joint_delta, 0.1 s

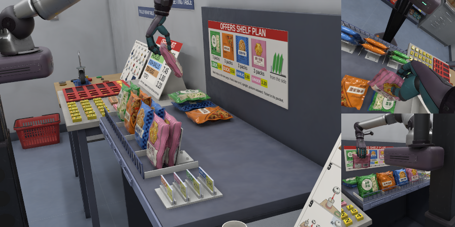R joints 27 67 69 72 -49 88 -129, 591 55 277, 36 -9 -93, -89 25 -37, 27, tips 17 25 124, 21 67 125, 4 67 125, -13 66 122, -27 65 109. Torso joints 890. Base. Camera 119 -1545 527, 27 92 -30, 95 -31 -8

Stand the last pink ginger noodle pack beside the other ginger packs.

R588474499548558470624485t499533487i499482494m501490496r501496498l501498500 B500500500
